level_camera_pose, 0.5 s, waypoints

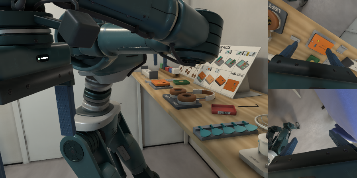R -118 125 226, 0 100 0, -28 0 -96, 110. L 162 185 1357, 0 100 0, -45 0 90, 98. Base. Camera 1200, -1 24 97, 100 4 0
R470531307500600500472500404110 L540546589500600500455500590098 B500500500

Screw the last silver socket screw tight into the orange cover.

L540544589500600500455500589110
